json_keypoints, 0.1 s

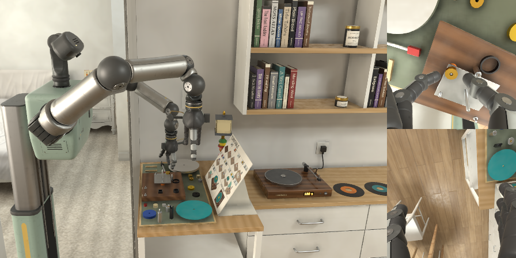R 570 -198 453, 0 0 -100, 0 100 0, 126, tips 0 -75 145, 23 74 147, 0 74 147, -23 74 147. L 474 424 114, -2 4 -100, 40 -92 -4, 31, tips 0 26 145, 23 -98 133, 0 -23 147, -23 -101 131. Base. Camera 519 -1475 954, 4 95 -32, 100 -3 2
{"right": {"points": [570.4, -198.1, 572.9, 570.1, -271.3, 453.0, 570.2, -125.2, 452.8], "thumb": [0.0, -75.3, 145.1], "index": [23.0, 73.6, 146.7], "middle": [0.0, 73.6, 146.7], "ring": [-23.0, 73.6, 146.7]}, "left": {"points": [476.1, 418.7, 233.8, 484.5, 400.1, 112.7, 464.0, 447.1, 115.0], "thumb": [0.0, 25.7, 145.2], "index": [23.0, -98.3, 132.9], "middle": [0.0, -23.4, 146.9], "ring": [-23.0, -101.2, 130.5]}, "base": [0.0, 0.0, 0.000]}

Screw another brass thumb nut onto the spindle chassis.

{"right": {"points": [570.9, -198.1, 572.9, 570.6, -271.3, 453.0, 570.7, -125.2, 452.8]}, "left": {"points": [488.7, 420.3, 238.9, 501.3, 405.9, 117.7, 467.7, 443.9, 120.4], "thumb": [0.0, 25.2, 145.1], "index": [23.0, -103.0, 128.5], "middle": [0.0, -23.3, 147.0], "ring": [-23.0, -102.9, 128.8]}, "base": [-0.1, 0.0, 0.000]}
